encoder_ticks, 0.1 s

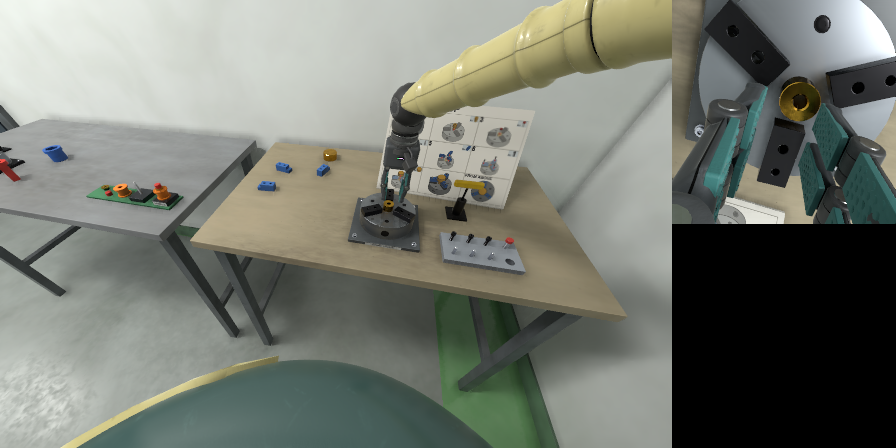R joints 136 -15 52 84 -30 -60 33, 627 329 112, 0 0 -100, -53 85 0, 36. Torso joints 530. Base. Head 44 44. Camera 109 57 523, 52 50 -69, 69 -72 0
3593,1873,2643,3002,1705,1365,2429,36,530,0,0,2048,2546,2546

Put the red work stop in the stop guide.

3593,1919,2633,3031,1685,1365,2404,35,530,0,0,2048,2546,2546
